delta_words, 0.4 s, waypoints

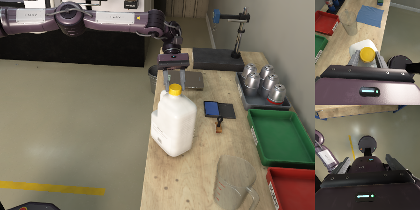R -369 134 591, 0 100 0, -7 0 -100, 110. L 78 526 785, 10 71 -70, -99 1 -13, 46. Camera 795, 2 61 79, 100 -3 0

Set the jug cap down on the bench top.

R away 1 L down 4 away 1 ccw 9 close 10
